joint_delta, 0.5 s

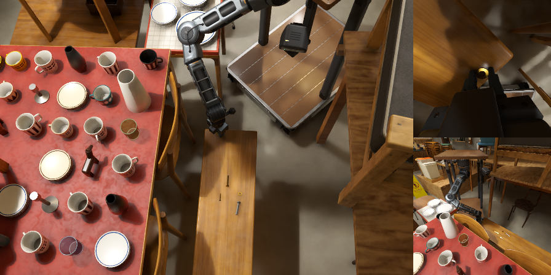R joints 33 69 -119 95 -116 65 -113, 755 121 432, -1 0 -100, 11 -99 0, 27. Torso joints 107. Camera 1200 767 2265, -19 -33 -92, -76 65 -8

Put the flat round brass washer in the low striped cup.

R506502509512502510497473
